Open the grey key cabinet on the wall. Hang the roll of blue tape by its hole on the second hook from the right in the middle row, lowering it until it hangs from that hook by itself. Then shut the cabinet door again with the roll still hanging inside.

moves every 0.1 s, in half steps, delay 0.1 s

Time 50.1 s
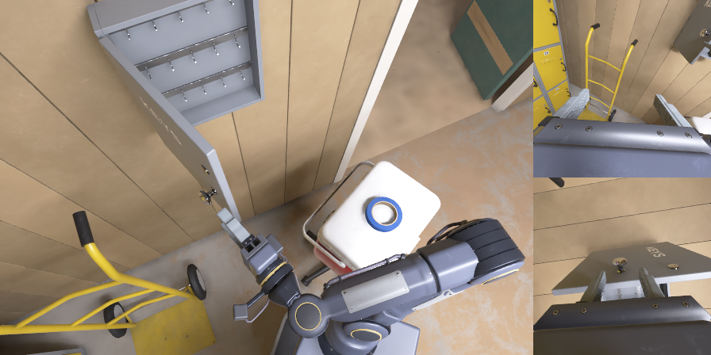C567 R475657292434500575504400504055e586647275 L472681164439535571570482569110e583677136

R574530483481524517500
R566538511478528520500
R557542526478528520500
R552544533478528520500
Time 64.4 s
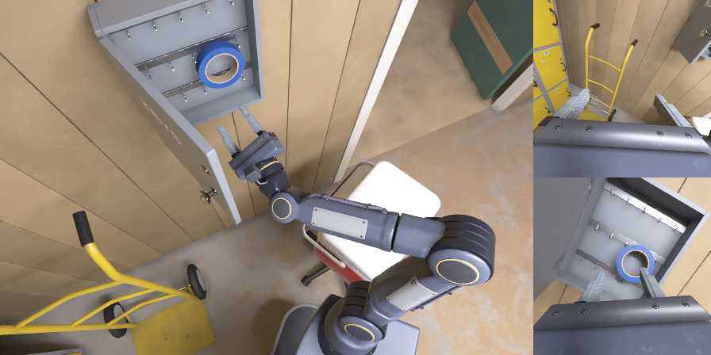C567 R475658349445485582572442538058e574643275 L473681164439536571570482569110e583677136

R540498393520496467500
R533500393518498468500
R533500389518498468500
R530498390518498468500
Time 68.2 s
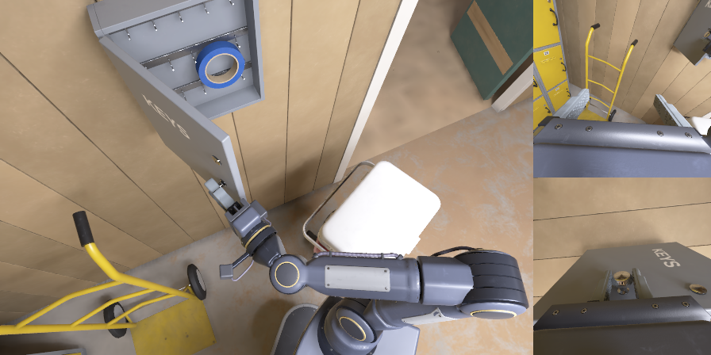C567 R467658313433500574500400500034e583643260 L472681164439535571570482569110e583677136

R559496591500514500500
R554496600500512500500
R543496600500512500500
R536496604500512500500
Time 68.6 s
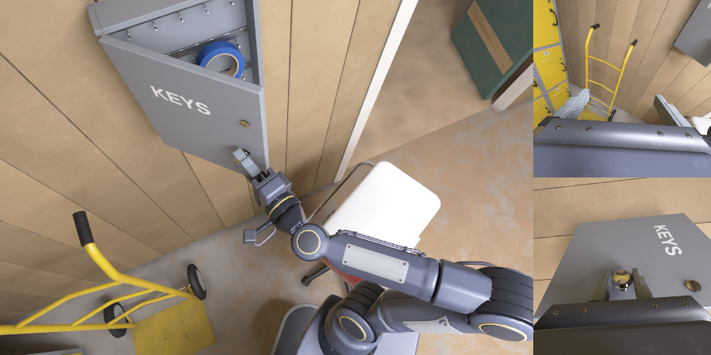C567 R480658330438500578500400500034e587645255 L473681164439535571570482569110e583677136

R524496602499512502500
R516496605499512502500
R505496606500514500500
R498498608500514500500
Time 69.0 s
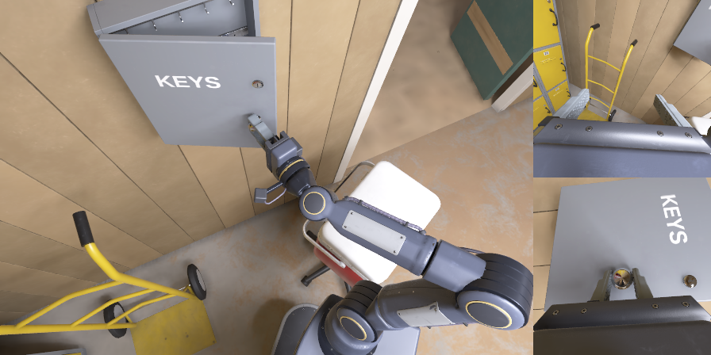C567 R486658351443500582500400500034e583643260 L473681164439535571570482569110e583677136

R490498596500512500500
R486498582500510500500
R484498562500508500500
R487498542
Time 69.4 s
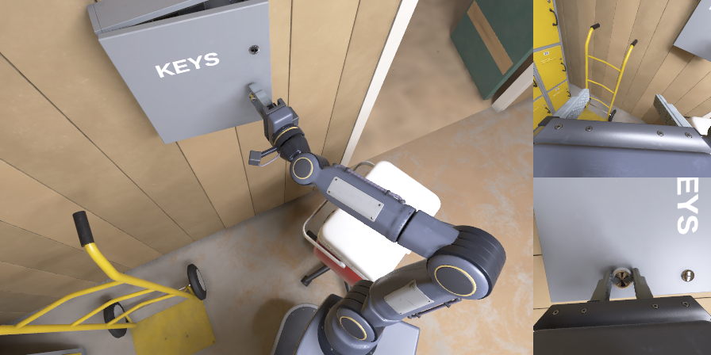C567 R486658371448500586500400500034e573642271 L473681164439535571570482569110e583677136

R489498524500504500500
R492498516500504500500
R493498508
R494498504
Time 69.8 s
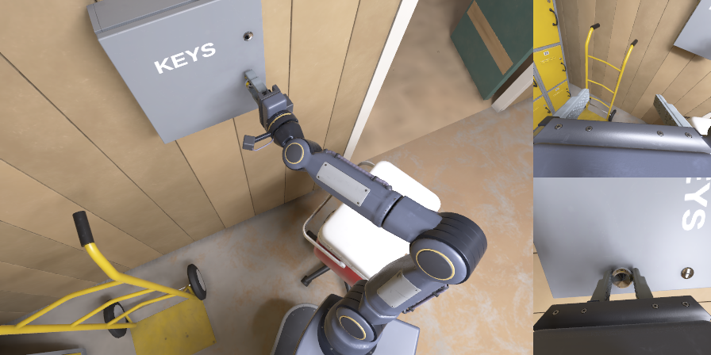C567 R484658379450500587500400500034e569642276 L473681164439535571570482569110e583677136

hold
hold
R497500501500500500500
hold
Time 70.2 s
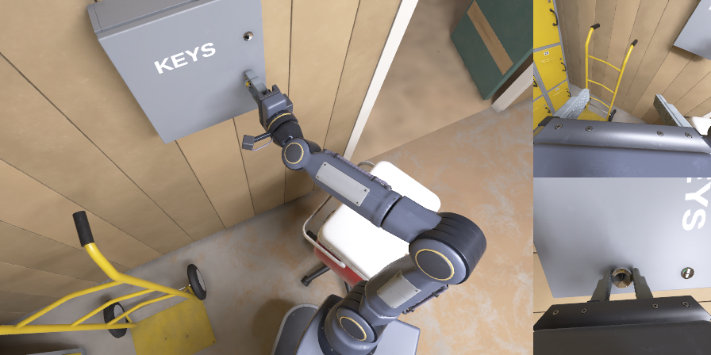C567 R484658379451500587500400500033e568642276 L473681164439535571570482569110e583677136

hold
hold
R500500500
hold
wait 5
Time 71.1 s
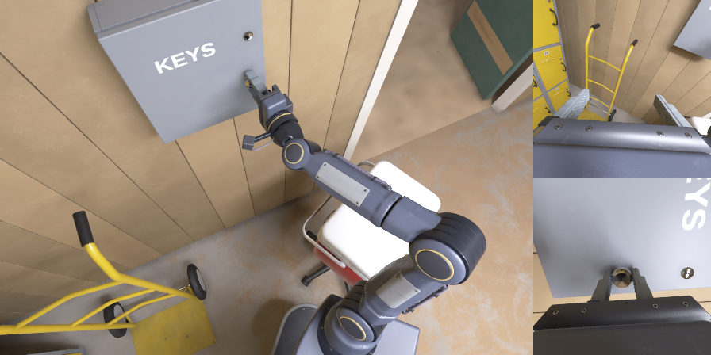C567 R484658379450500587500400500033e568642276 L472681164439535571570482569110e583677136

hold
R500500500500500500525
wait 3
R499502497
hold
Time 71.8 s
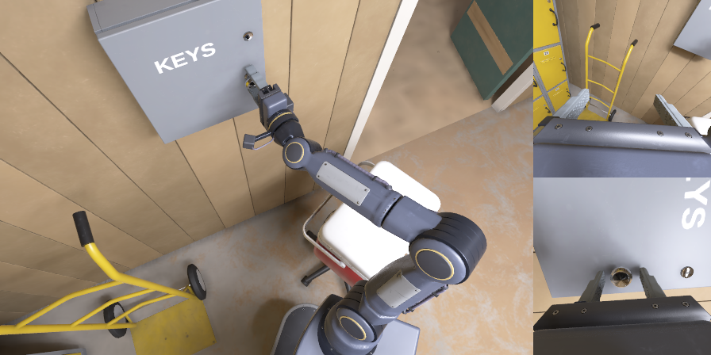C567 R484658379451500587500400500058e568641276 L473681164439535571570482569110e583677136

R499500496500500500540
R504500489500502500540
R508498477500502500538
R519498458
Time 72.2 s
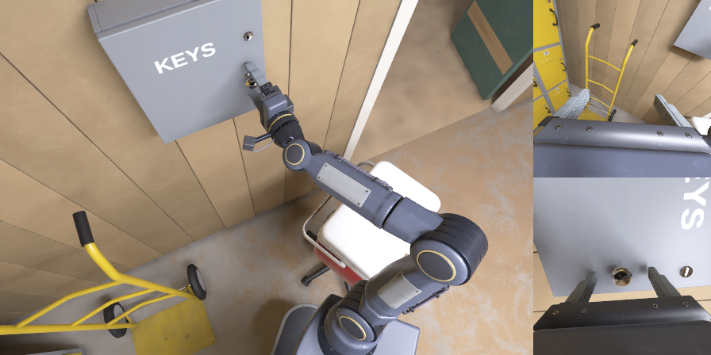C567 R485658378451500587500400500094e569641275 L472681164439535571570482569110e583677136

R532500439
R541500425
R546498419
R542498422
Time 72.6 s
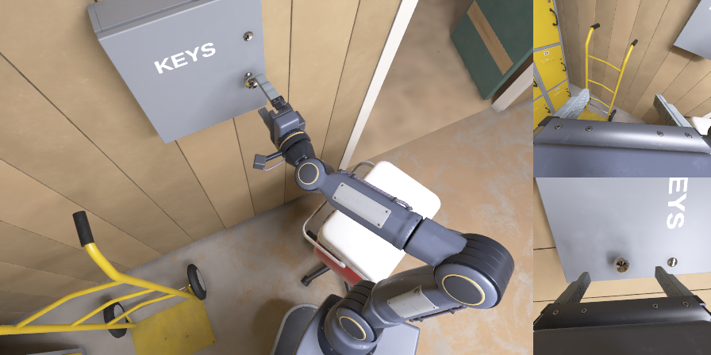C567 R491658365451500587500400500110e577642267 L473681164439536571570482569110e583677136

R536500434
R526500450
R518500466
R508500484
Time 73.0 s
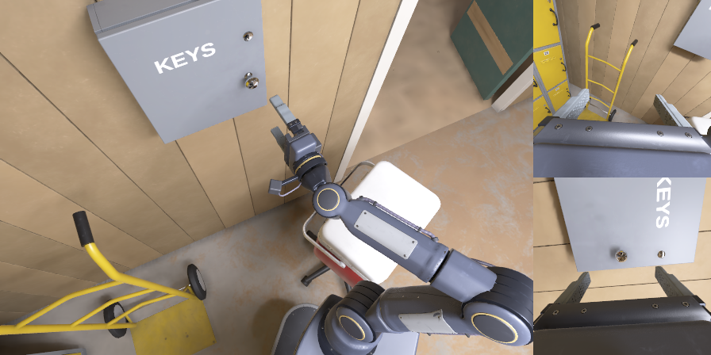C567 R498658352451500587500400500110e587645254 L473681164439535571570482569110e583677136

hold
hold
hold
R500500500
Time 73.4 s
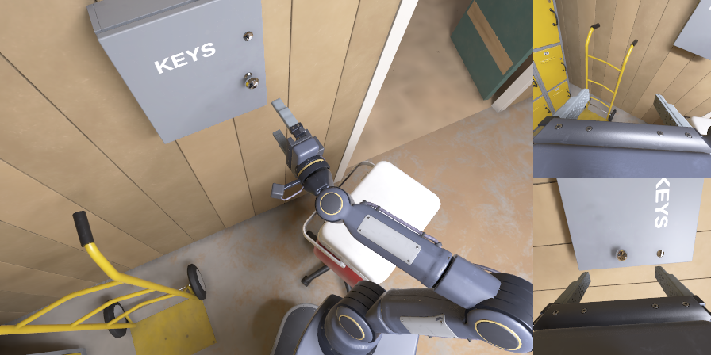C567 R499658351451500587500400500110e588645252 L473681164439535571570482569110e583677136

hold
hold
hold
hold
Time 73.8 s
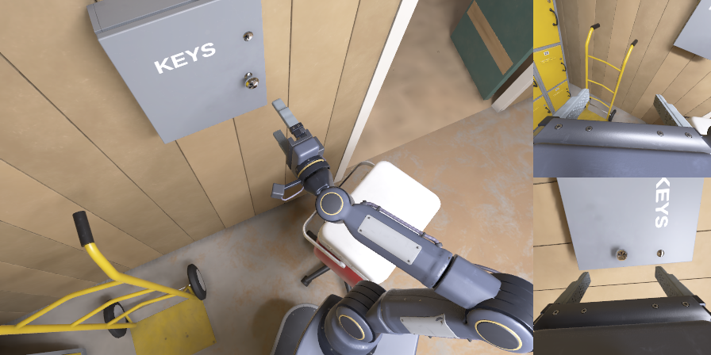C567 R499658351451500587500400500110e588645252 L473681164439535571570482569110e583677136

hold
hold
hold
hold
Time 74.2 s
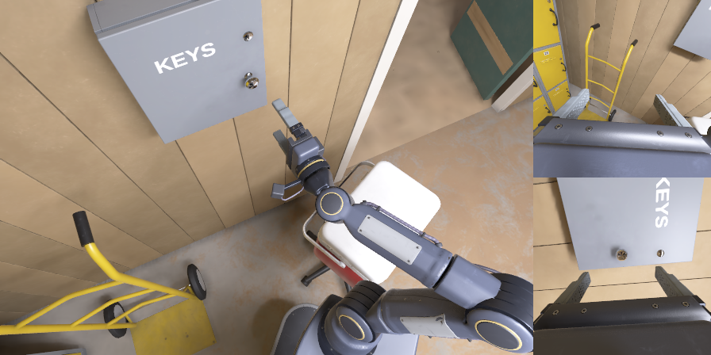C567 R499658351451500587500400500110e588645252 L473681164439535571570482569110e583677136

done
